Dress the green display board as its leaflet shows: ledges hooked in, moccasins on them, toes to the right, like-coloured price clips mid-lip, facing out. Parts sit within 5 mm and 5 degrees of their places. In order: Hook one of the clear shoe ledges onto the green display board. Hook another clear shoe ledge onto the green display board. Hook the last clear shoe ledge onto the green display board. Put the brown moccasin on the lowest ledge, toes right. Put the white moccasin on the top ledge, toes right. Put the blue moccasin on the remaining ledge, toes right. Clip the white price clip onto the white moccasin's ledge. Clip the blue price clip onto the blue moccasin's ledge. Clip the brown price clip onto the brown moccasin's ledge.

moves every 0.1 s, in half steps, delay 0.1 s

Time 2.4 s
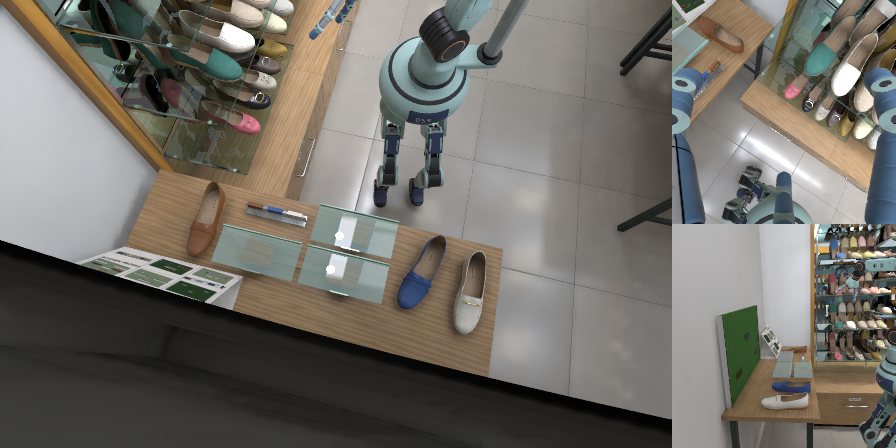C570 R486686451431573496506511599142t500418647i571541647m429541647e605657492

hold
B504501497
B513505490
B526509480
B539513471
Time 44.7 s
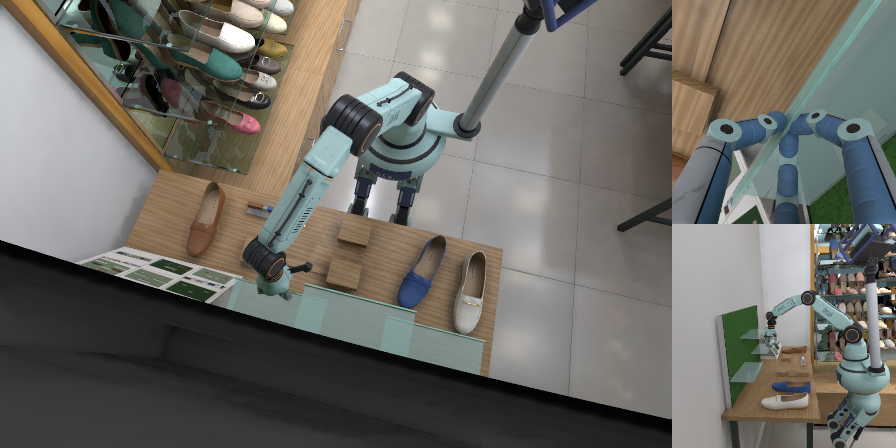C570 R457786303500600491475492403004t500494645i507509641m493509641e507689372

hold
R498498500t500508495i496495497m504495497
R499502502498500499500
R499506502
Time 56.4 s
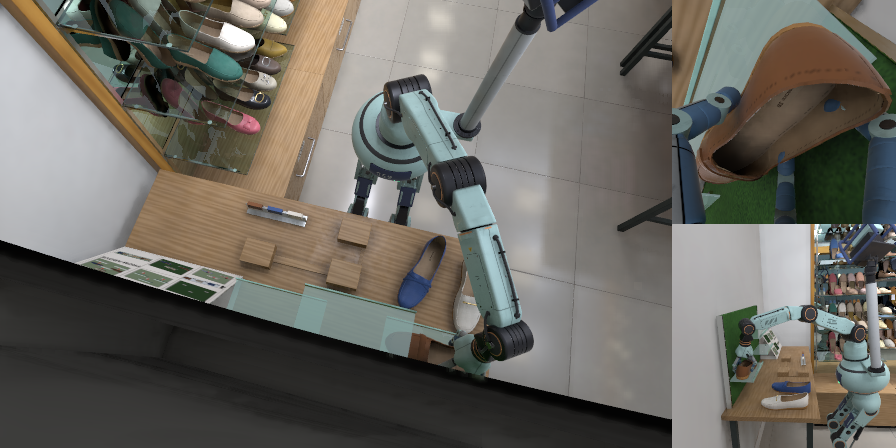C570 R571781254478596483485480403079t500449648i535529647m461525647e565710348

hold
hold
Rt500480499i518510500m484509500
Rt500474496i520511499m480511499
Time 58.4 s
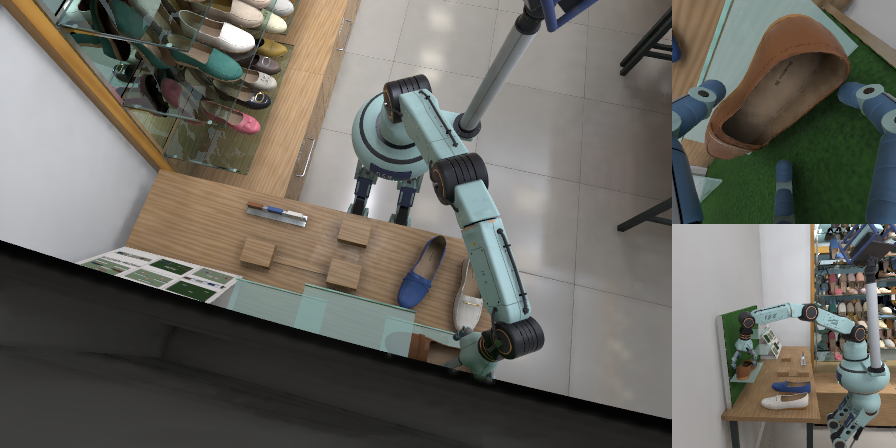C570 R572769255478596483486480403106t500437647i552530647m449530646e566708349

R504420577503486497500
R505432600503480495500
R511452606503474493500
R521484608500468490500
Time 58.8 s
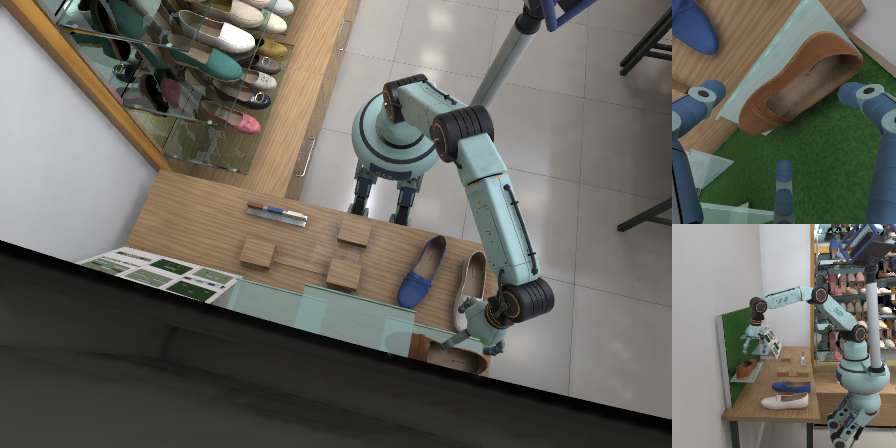C570 R574753272483597481497481402106t500437647i552530647m449530646e563685364

R534518607497460488500
R543546597491452488500
R549566585487446489500
R551580574488440493500
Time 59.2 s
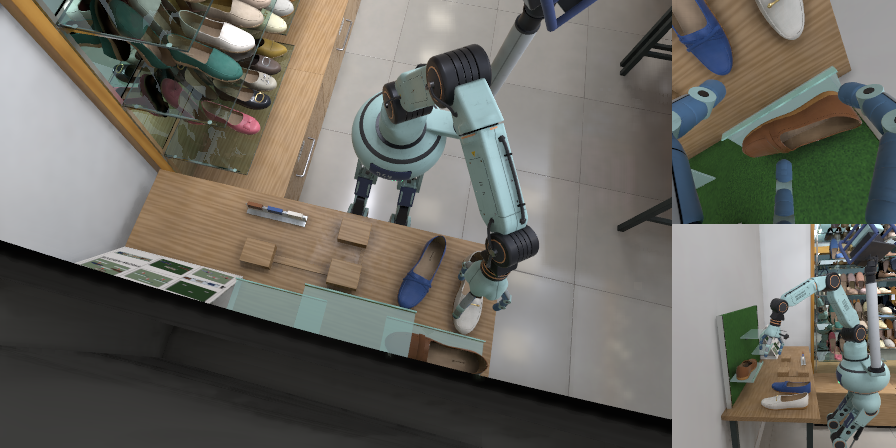C570 R582758293498596473527474407106t500436647i552530647m449530646e558667385

R550586564491436498500
R550588556499434504500
R549586550509436510500
R547584544516436508500
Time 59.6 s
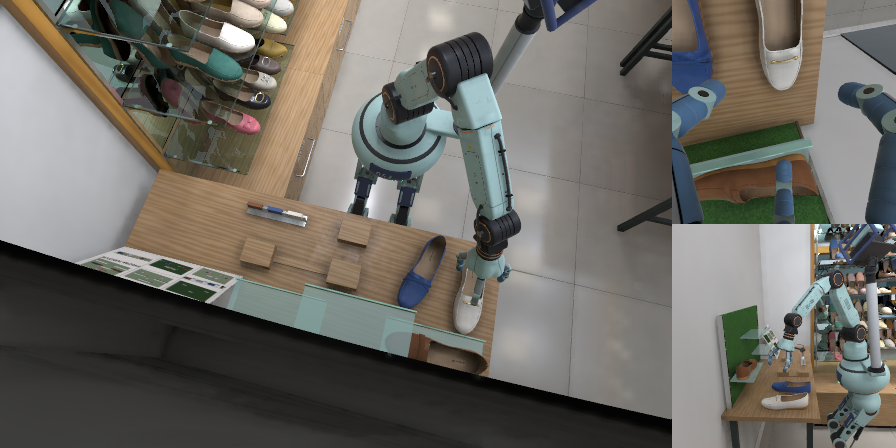C570 R593777307511595471567472431106t500436647i552530647m449530646e558665389

R543584541522436505500
R539584536518438500500
R536582531513446495500
R525574521506458492500
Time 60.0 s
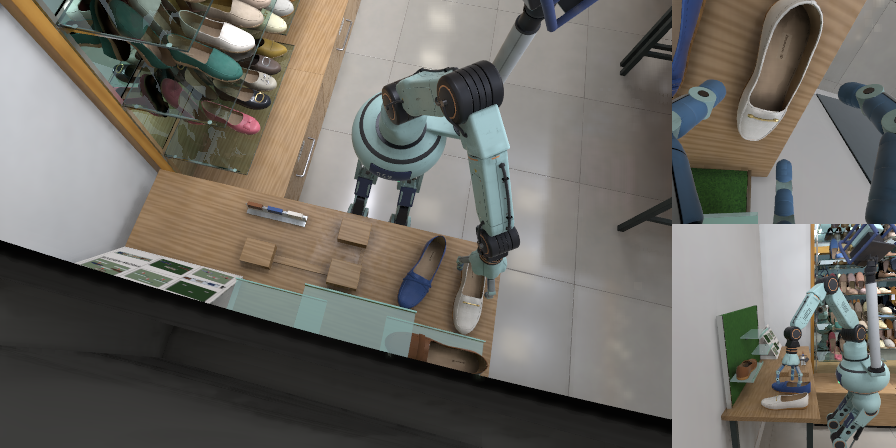C570 R603795316517598490592481465106t500436647i552530647m449530646e564672379

R515560511503472493500
R507536504499486496500
R502512501500494498500
hold
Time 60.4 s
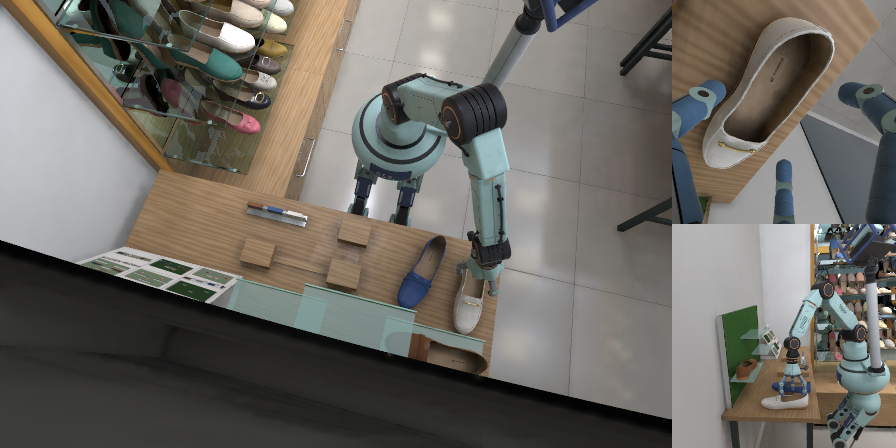C570 R606806318522598496596478482106t500436647i552530647m449530646e567679372

hold
R500524500500502500500t500497500i506503500m494503500
R500546500t500496500i507503500m493504500
R502552500t500497500i506503500
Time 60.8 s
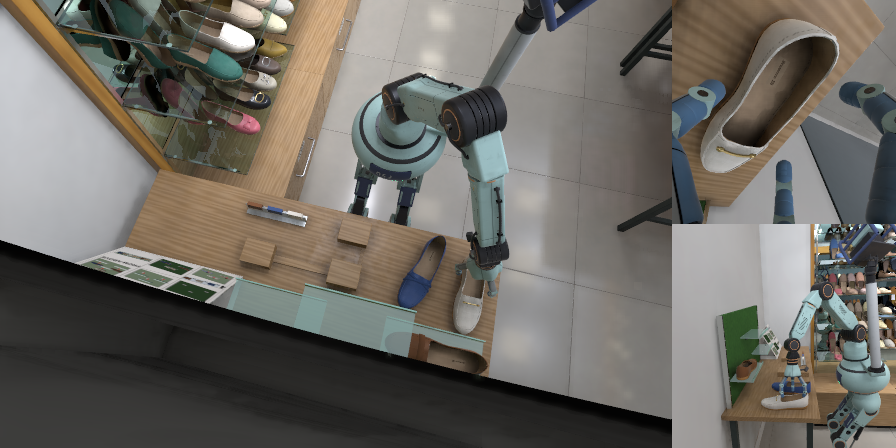C570 R606809318522597496596478482110t500435647i554532647m446531647e568680370

R504548499
R502540500
R502528500
R502514500
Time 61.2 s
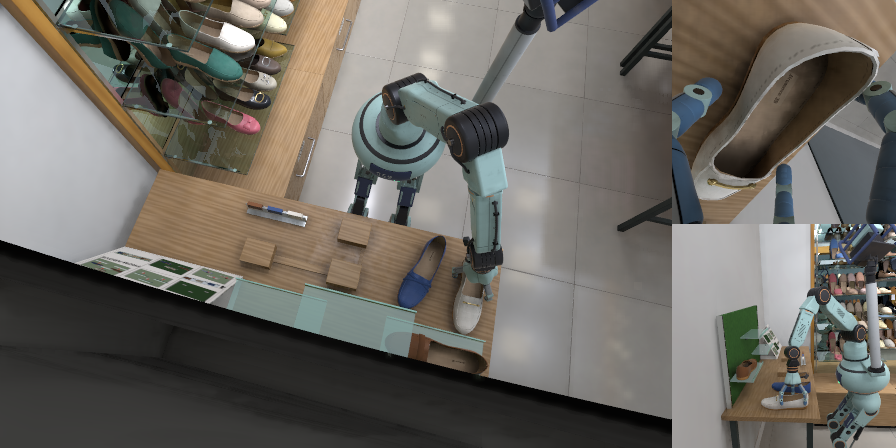C570 R606819318522597496596478482118t500433647i558534647m442533647e570686365

hold
R500500500
hold
Rt500511500i490494500m510495500
Rt500524500i480489501m520489501
Rt500523500i480489501m520489501
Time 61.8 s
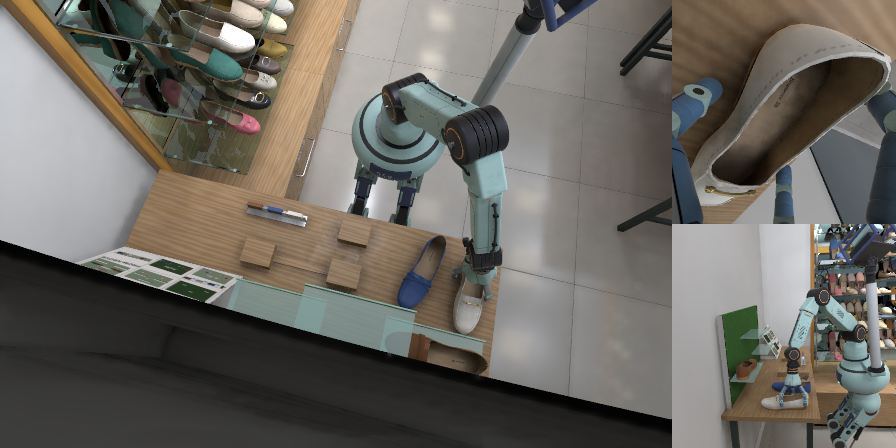C570 R607820318522597496596478482114t500435647i557533647m443533647e570687364

Rt500515499i483490499m519488499
Rt500522497i482486498m518486497
Rt500529496m516484497
Rt500530495m514481496
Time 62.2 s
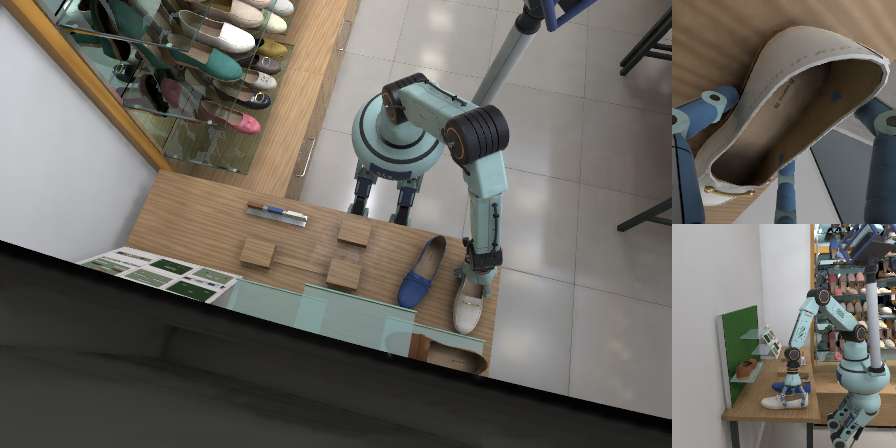C570 R607820318522597496596478482086t500448647i544529648m461527647e570687364

Rt500532494m512478496
Rm511476495
Rt500532493
hold
hold
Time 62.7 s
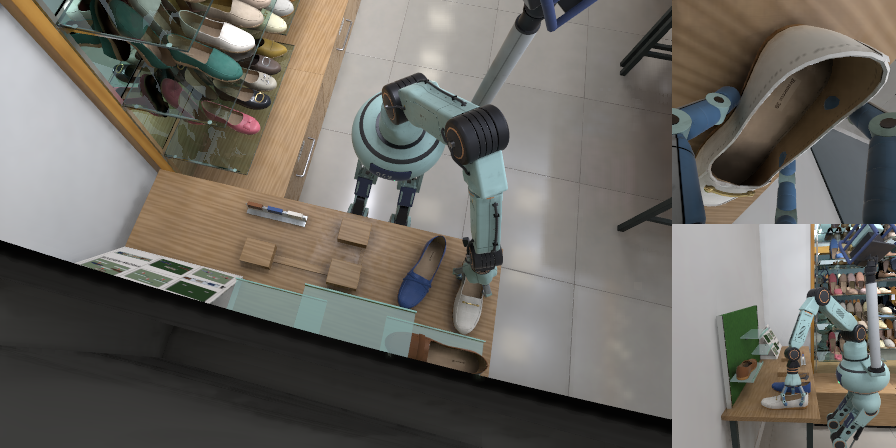C570 R607820318521598496596478482080t500449648i537528647m462526647e570687364

R500482500500502498500
R496462499500504498500
R489438498500508500500
R482422500500514500500
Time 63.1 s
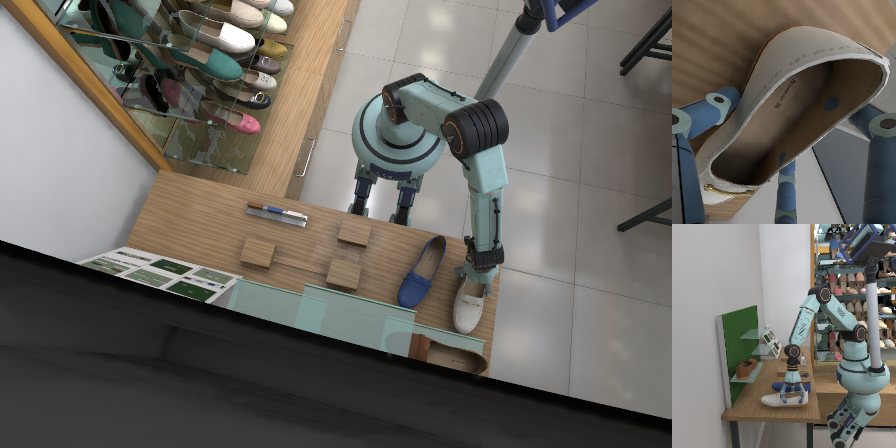C570 R606815318522597495595478480080t500449647i536528647m461526647e569684366

R475406498500520500500
R471400499500522500500
R471396499500524500500
R471396499500526500500
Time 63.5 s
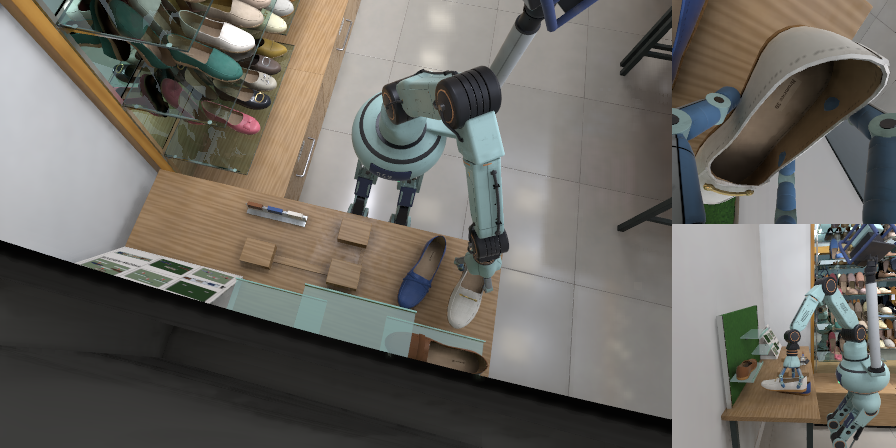C570 R601794318521597492591477466079t500449647i536528647m461526647e563673377

R473396498500528502500
R472396496500530502500
R470398495500530502500
R468400495500530500500
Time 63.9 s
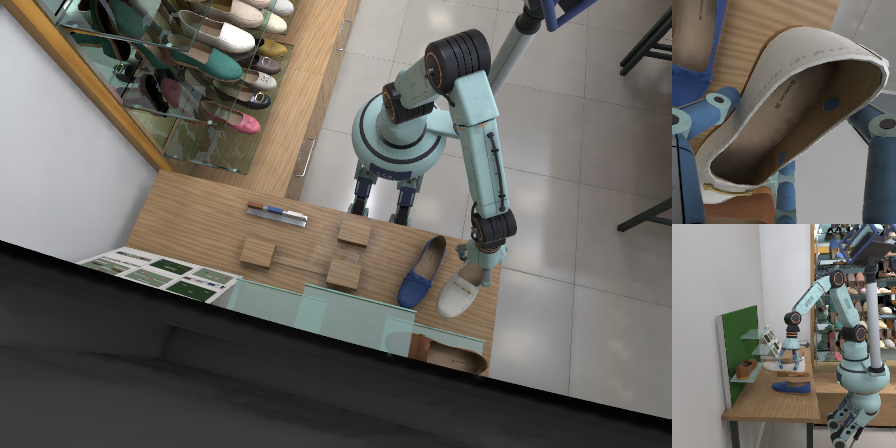C570 R594772317519597488582478447079t500449647i535528647m461526647e557664391

R463400490498532500500
R458402487499534502500
R452406481500536502500
R445412476500536502500
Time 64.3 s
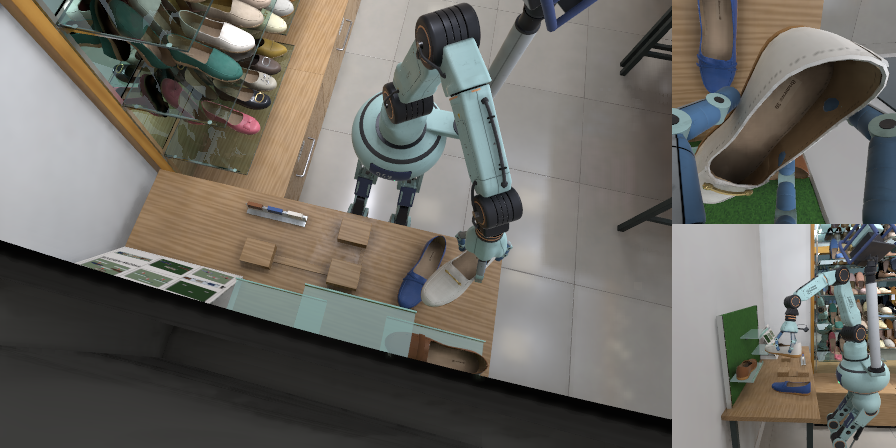C570 R586751315515597483566477429079t500449647i535528647m461526647e552659402

R437420470500536502500
R432426463500536502500
R428440457500534502500
R422450451499534502500
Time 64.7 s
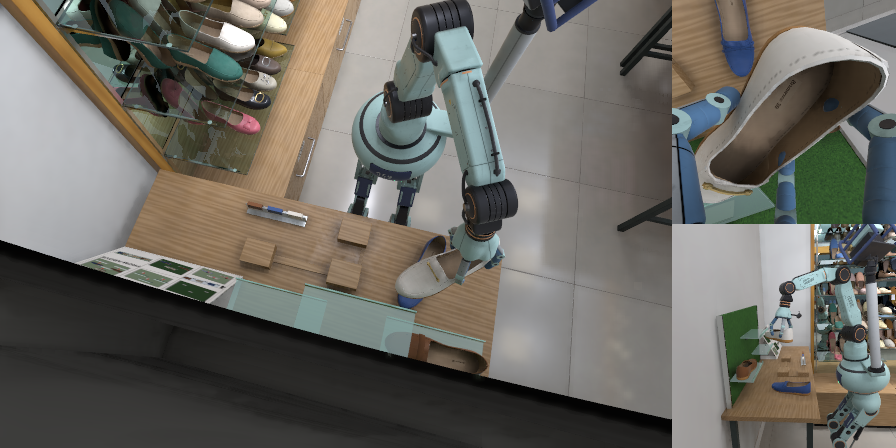C570 R572734308510598481545478413079t500449647i535528647m461526647e549658404

R417460446499534502500
R415470444500534502500
R416480440500534502500
R416488440499534502500
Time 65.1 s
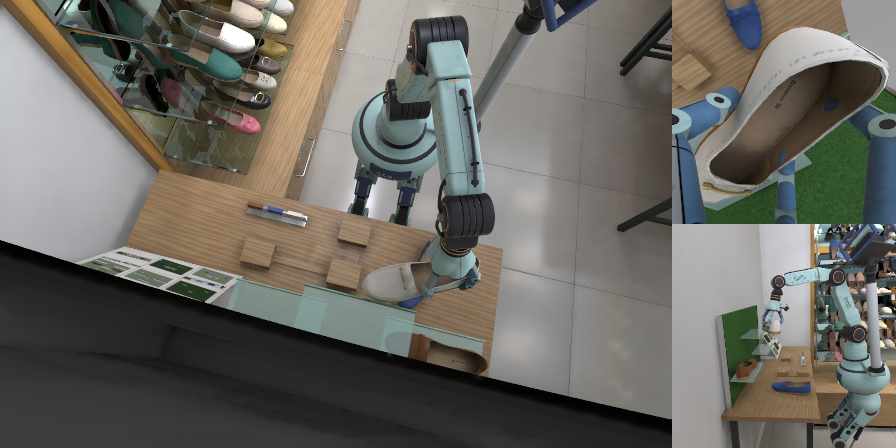C570 R554726296504598479521479405079t500449647i535528647m461525647e547660397

R413492438499532502500
R413496436499530502500
R415500436500528502500
R417504437500526502500
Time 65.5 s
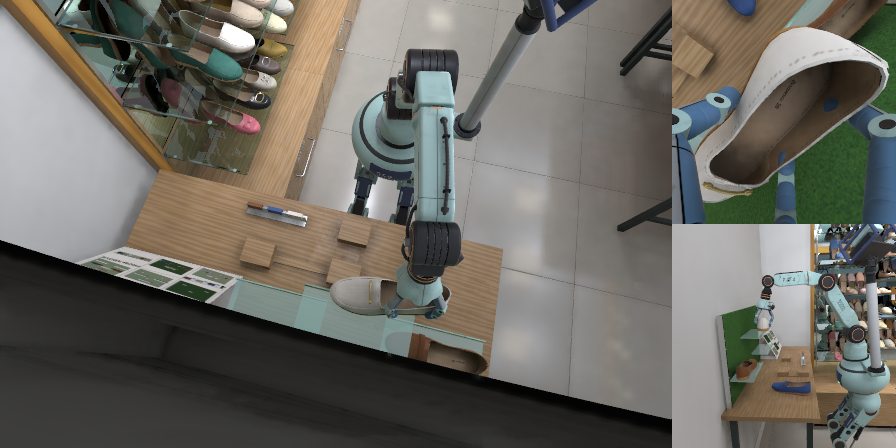C570 R535725283499598479498479402079t500449647i534528647m461525647e543667385

R426512441499522502500
R439520449499518502500
R460528462499514502500
R479532474499508502500
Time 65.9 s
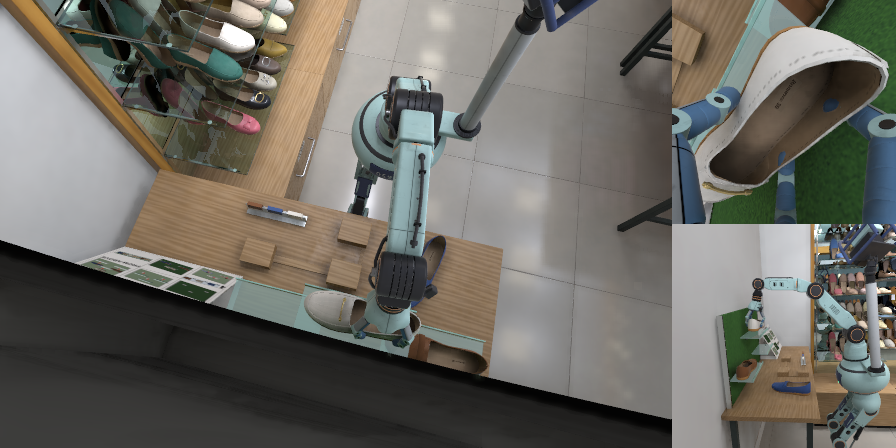C570 R520728271495598480483479404078t500449647i534528647m461525647e538678370

R493520487
hold
hold
R500498502500500502500
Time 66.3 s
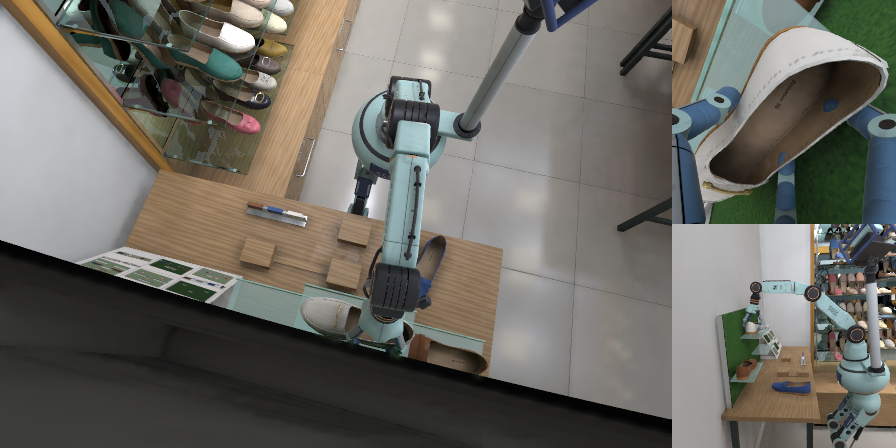C570 R518732269494598479481479404078t500449647i534528647m461525647e536682366

hold
hold
R501510496500498502500
R503520493500496502500
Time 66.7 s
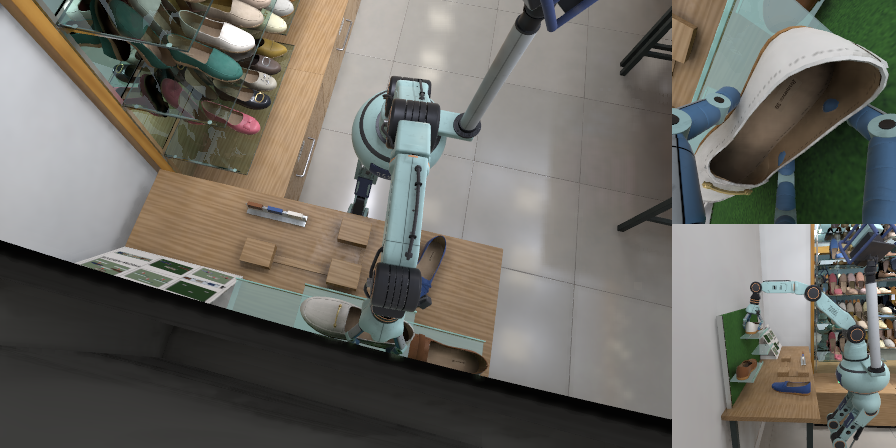C570 R518732268494598479481478404078t500449647i534528647m461525647e537682366

R503524495500496502500
R501518498500496502500
R500508500
hold
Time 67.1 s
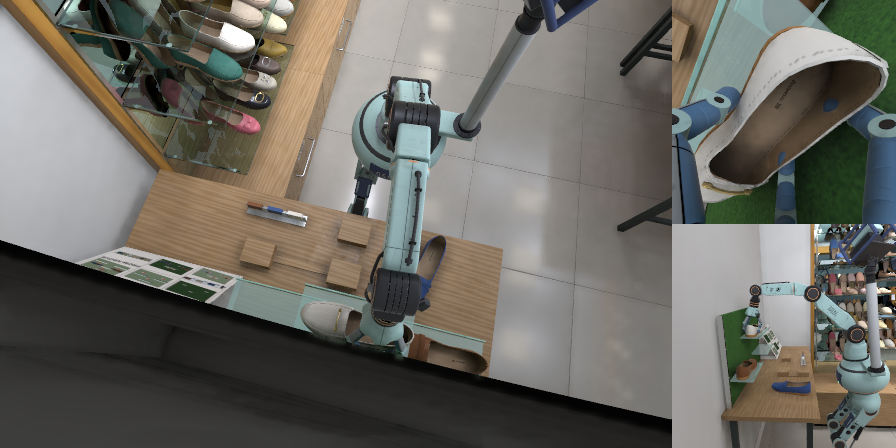C570 R518736267493598479484479404078t500449647i534528647m461525647e537682366

hold
Rt500488500i510506500m490506500
Rt500477497i520511499m480511498
Rt500471495i520511499
R500502500i518509498m483509498
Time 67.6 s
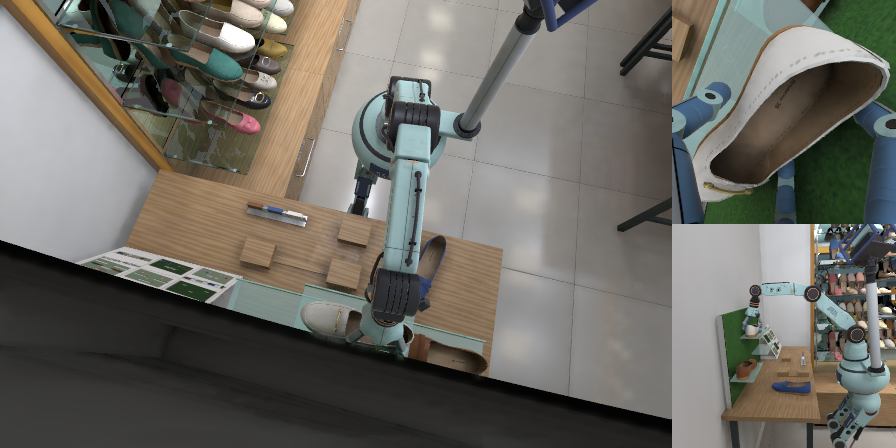C570 R518736268493598480484479404105t500435647i546535647m450532647e537683366

Rt500501500i504498499m498500500
Rt500509502i498494500m505496501
Rt500515504i495493501m510494501
Rt500511502i496495501
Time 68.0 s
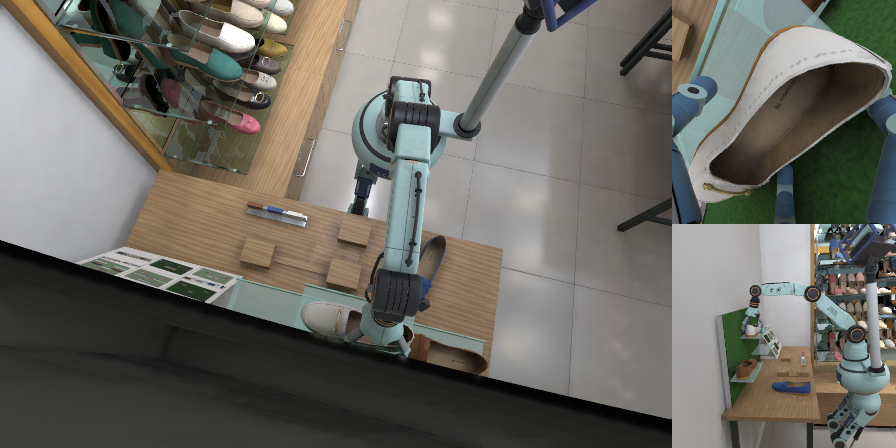C570 R518737268493598480485479404114t500432646i553535646m445533646e537683366

Rt500503500i499497500
Rt500497499i500497500
hold
hold
R500474500
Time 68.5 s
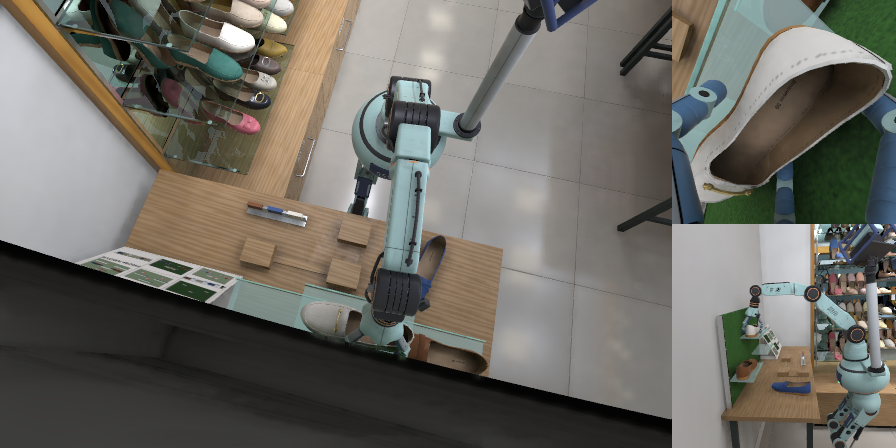C570 R518737268493598480485479404104t500437647i552530647m452529647e537683366

R501446504500502498500
R505440521501508496500
R508448543501518494500
R514458577497534488500
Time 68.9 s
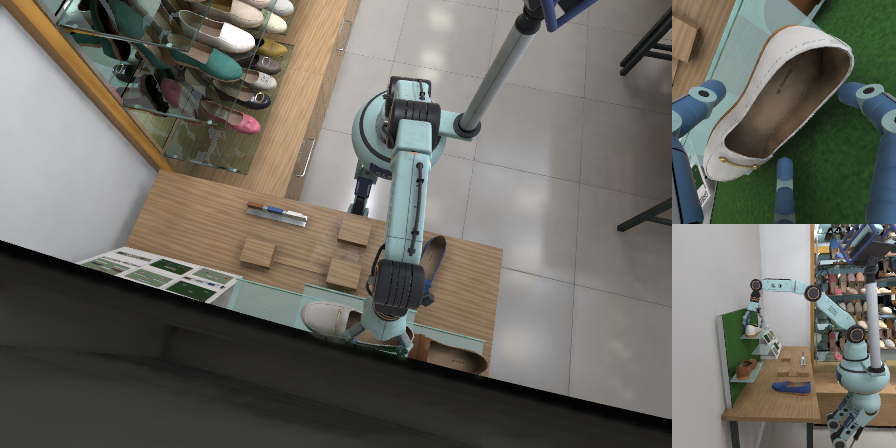C570 R519727270494598480480479404104t500437647i552530647m452529647e537682366

R521470606492548483500
R530492618485556481500
R537518614481560480500
R544550599479562480500
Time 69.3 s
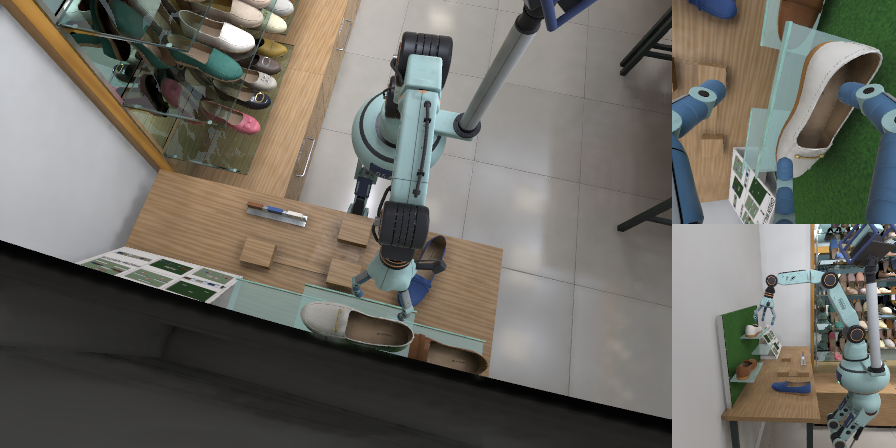C570 R525723292497596472445475420104t500437647i552530647m452529647e540664391

R548574583478562478500
R551590568484562475500
R551596560492564473500
R551598552505560468500
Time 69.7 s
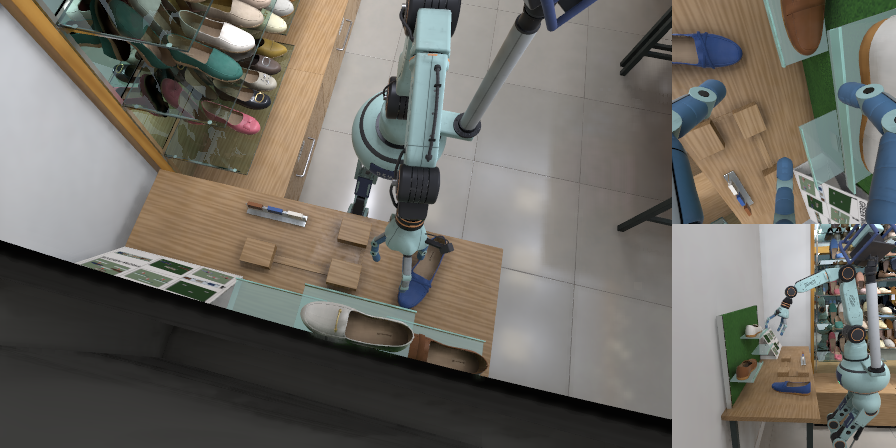C570 R535739309496591459412478459104t500437647i552530647m452529647e545655415

R549600544518556463500
R546598536531554464500
R543598533539550464500
R545598533543546465500
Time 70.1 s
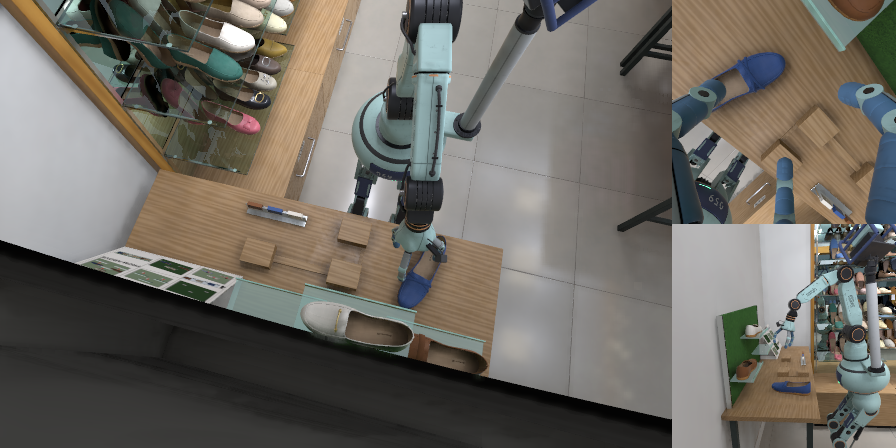C570 R546760318505596473400505499104t500437647i552530647m452529647e545656412

R545600533544544469500
R547604534541542474500
R548606536538540479500
R546604536529534485500
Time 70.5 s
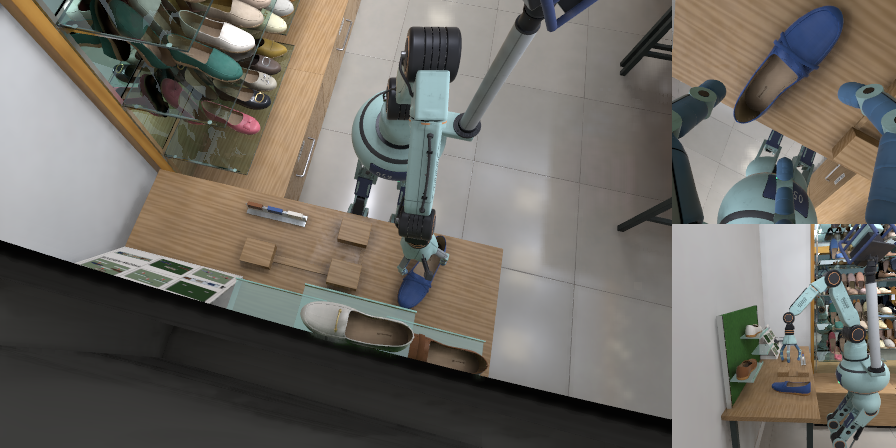C570 R557783326522598499409521536104t500437647i552530647m452529647e544662394

R540594532520528491500
R533580525513520495500
R525564519508512498500
R512534509502506500500
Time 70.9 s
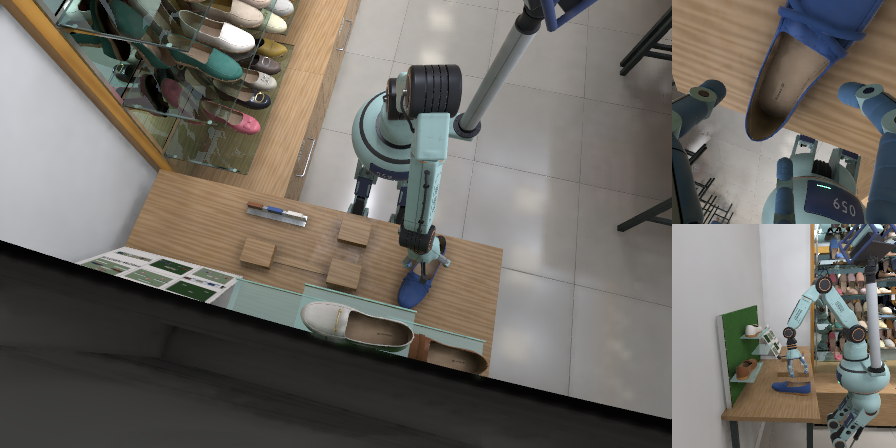C570 R565802333529595509419519555104t500437647i552530647m452529647e545671379

hold
R500500502
hold
R500504500t500498500i505503500m492504500
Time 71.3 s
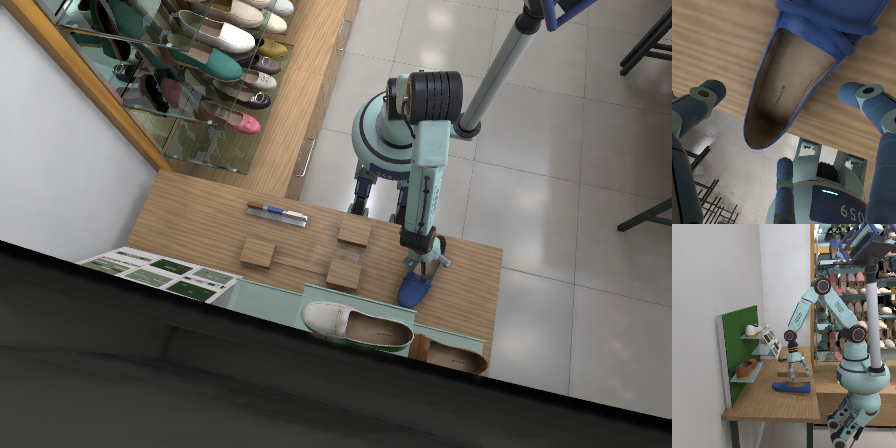C570 R566805334529595509420519557104t500437647i552530647m452529647e546672376

R502522500t500496500i507503500m490504500
R504544499502500500500i506503500
R506550499
R504546501
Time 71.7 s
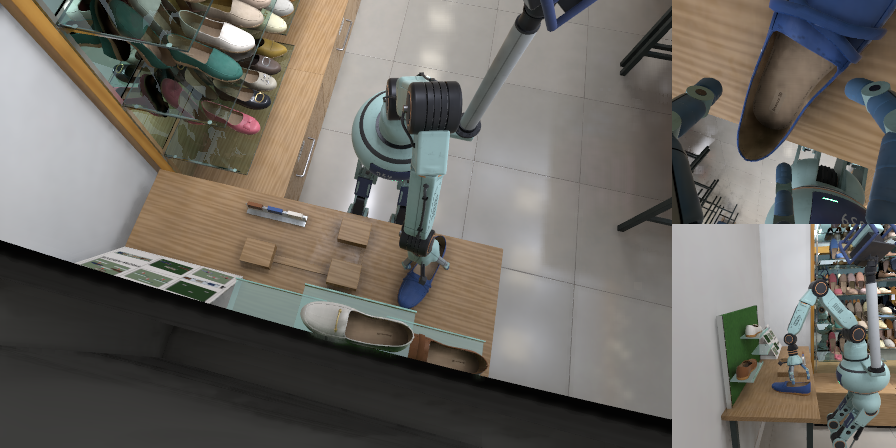C570 R567811334529595510420519557117t500433647i558533647m443533647e546675372

R505538503
R505528503
R502514500
R500506500
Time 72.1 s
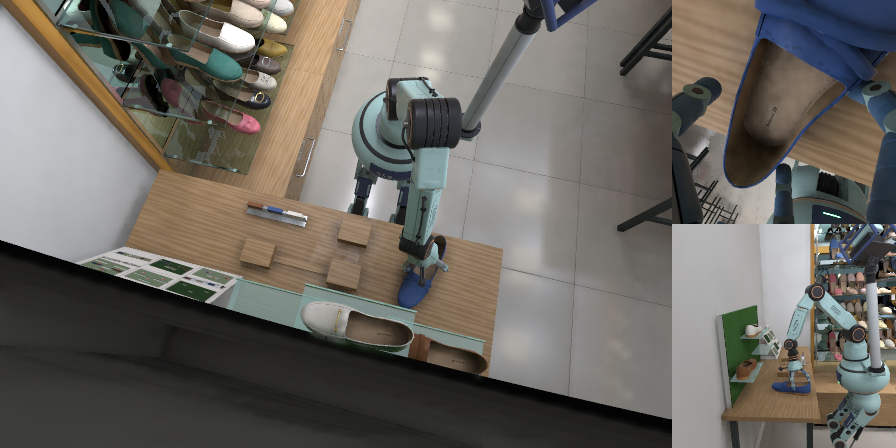C570 R568818334529595510420519557118t500433647i558533647m442533647e547681367

hold
hold
Rt500510500i491495500m509495500
Rt500523501i480489501m520489501
Rt500522501i480489501m520489501
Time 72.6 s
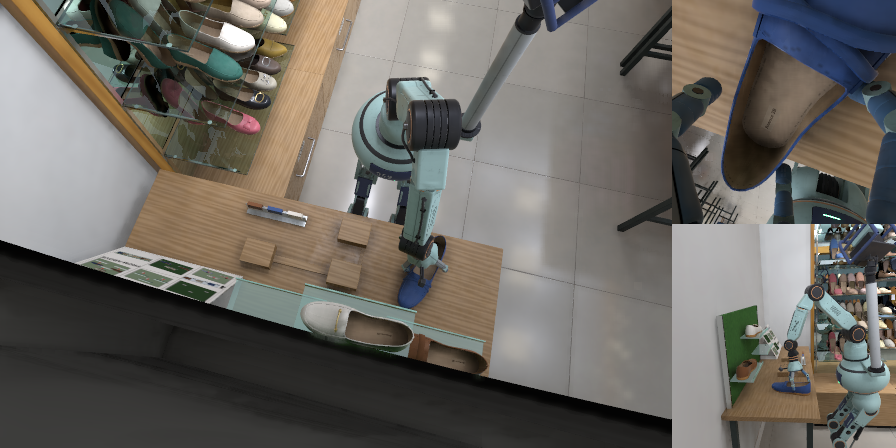C570 R568819334529595510420519557115t500434647i557533647m443532647e547681366

Rt500517499i481488499m520489499
Rt500520498i483486498m518487498
Rt500525497i485482497m516485496
Rt500531495i488478497m515482496
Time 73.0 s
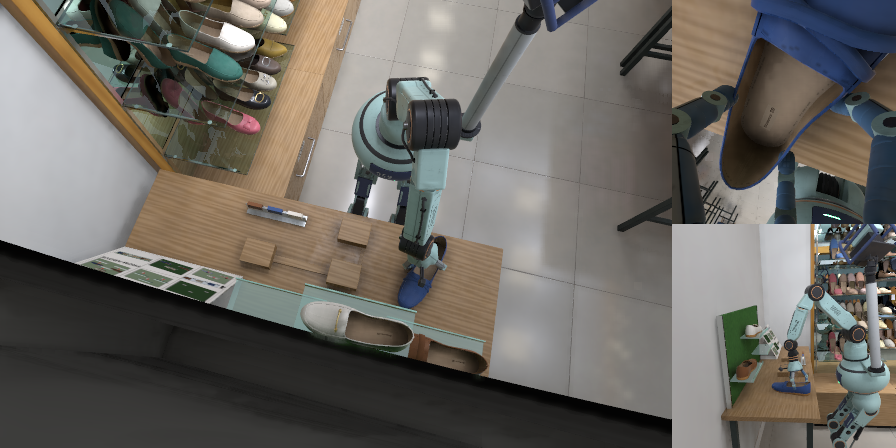C570 R568818334529595510420519557082t500447648i540529648m463525648e547681366

Rt500532494i489476496m513479495
Rt500532494m511476495
hold
hold
R494484499
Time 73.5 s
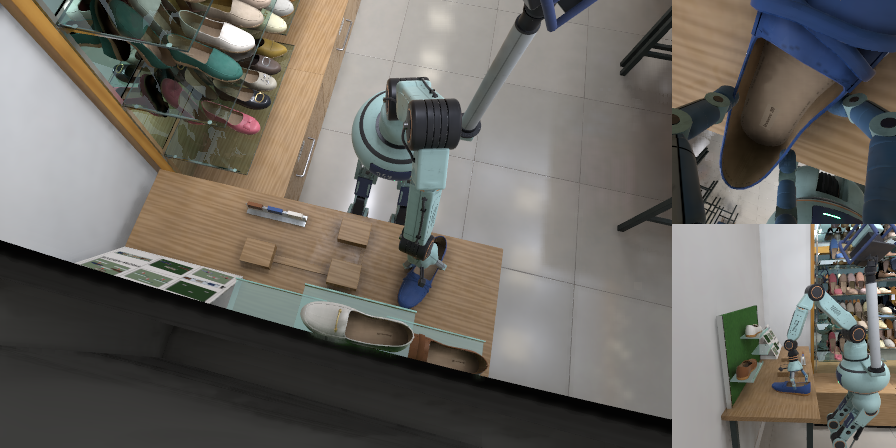C570 R568818334529595510420518557080t500447648i539528648m465525647e547681366

R484468502
R460458505500502500500
R434452507500504500500
R416448510500506500500
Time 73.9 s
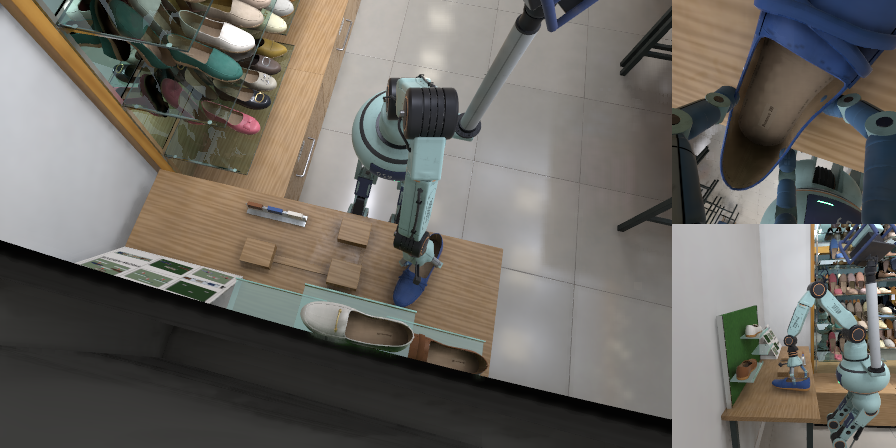C570 R561812335529595510420518558075t500448648i535524648m466524648e545677370

R408444512500506500500
R404444512500508500500
R402446513500510500500
R404446510499514502500
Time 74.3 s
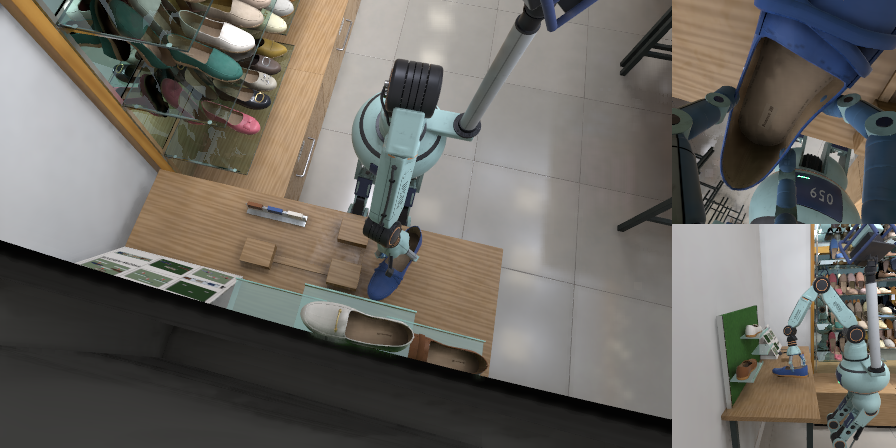C570 R542800338530595508424519562075t500448648i535524648m466524648e536670380

R404446510499516502500
R402446511500518502500
R402448511500520502500
R403448509500524502500
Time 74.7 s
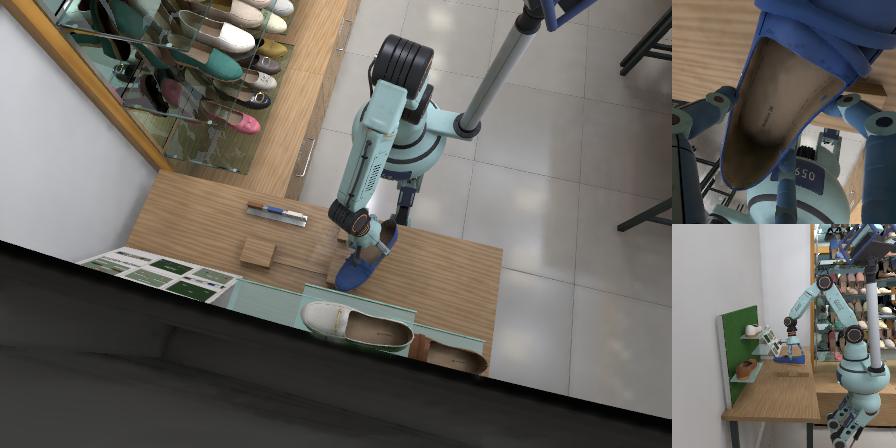C570 R521788340531595503433519571075t500448648i535524648m466524648e530666389

R403446509500526502500
R402448503500528500500
R401450497500530500500
R403452488500534502500
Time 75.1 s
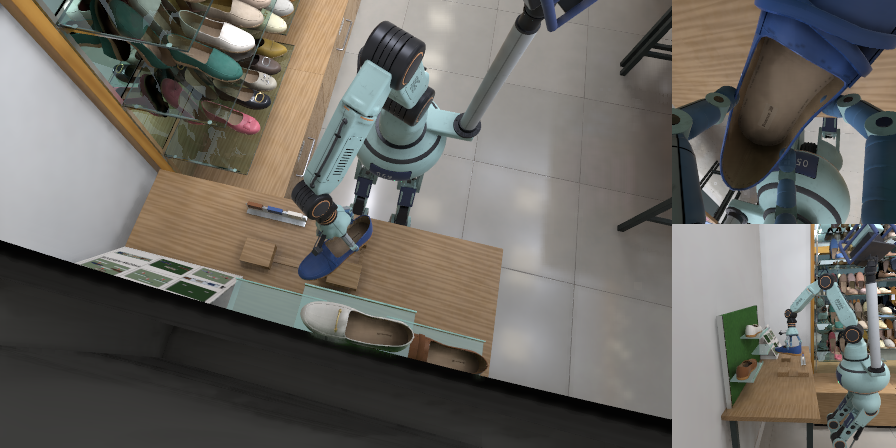C570 R500777341531595497448519583075t500448648i535524648m466524648e526664395

R405454479500536502500
R410458468499536502500
R415466454499536502500
R429478437500538502500
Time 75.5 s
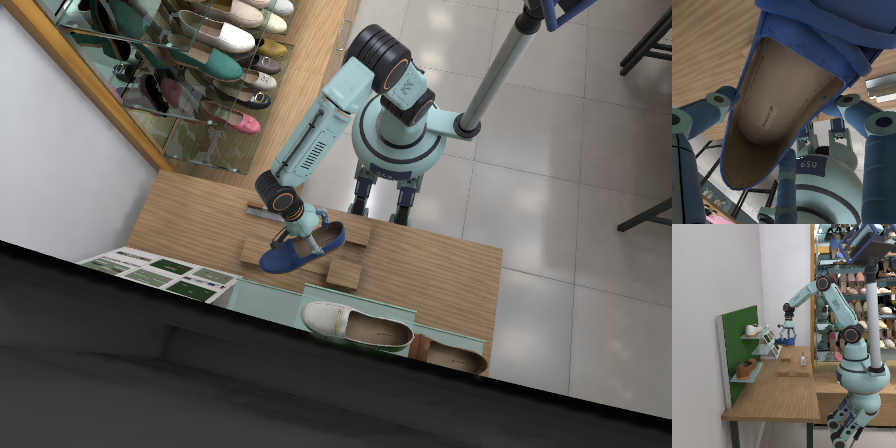C570 R479768336528595489472519594075t500448648i535524648m466524648e519666395

R446490420500538502500
R466502407499536502500
R483512403498536500500
R494518397498538500500
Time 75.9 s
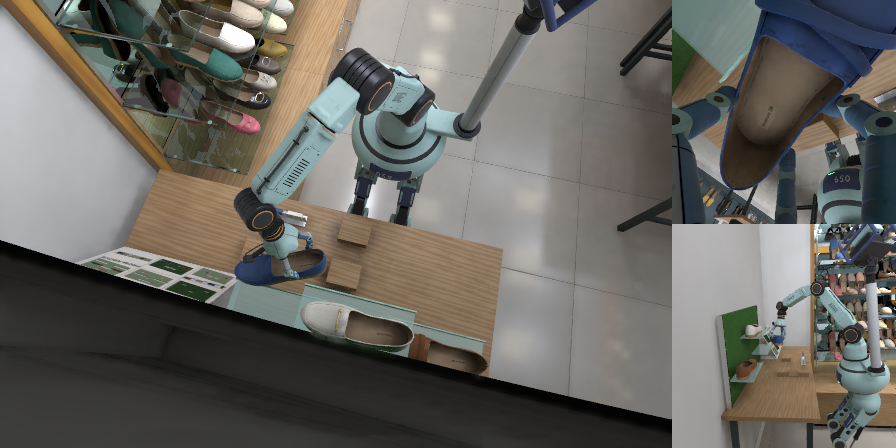C570 R469766318524595483499518598074t500448648i535524648m466524648e511674387

R495520394499536502500
R497520400497534503500
R497522410497528503500
R498524433499520502500
